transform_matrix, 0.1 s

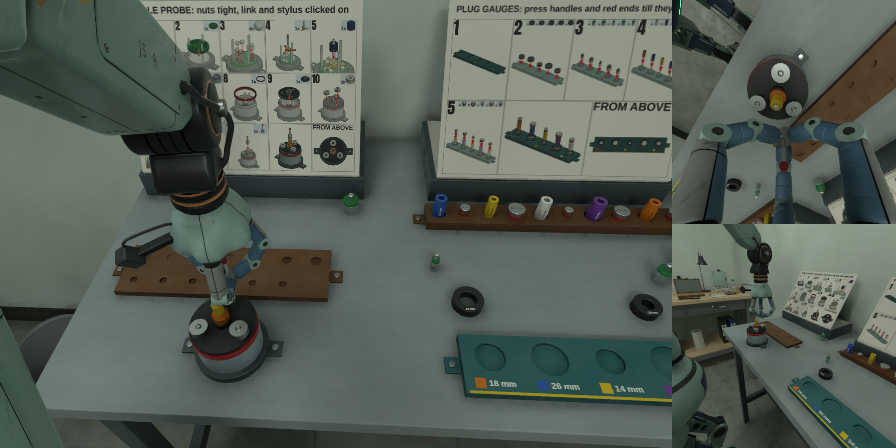R 356 40 1013, 1 -1 -100, 99 17 1, 10, tips 0 -13 131, 12 6 132, -12 6 132. Base. Camera 27 -127 1467, 69 6 -72, 6 -100 -2
matrix: -0.167 0.986 0.008 0.356 0.986 0.167 -0.007 0.040 -0.008 0.007 -1.000 1.013; gripper: 0.010; thumb: 0.000 -0.013 0.131; index: 0.012 0.006 0.132; middle: -0.012 0.006 0.132
base: 0.000 0.000 0.000

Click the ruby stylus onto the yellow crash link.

matrix: -0.166 0.986 0.000 0.335 0.986 0.166 -0.002 0.054 -0.002 0.000 -1.000 1.019; gripper: 0.000; thumb: 0.000 0.001 0.121; index: -0.009 -0.004 0.114; middle: 0.010 -0.006 0.113
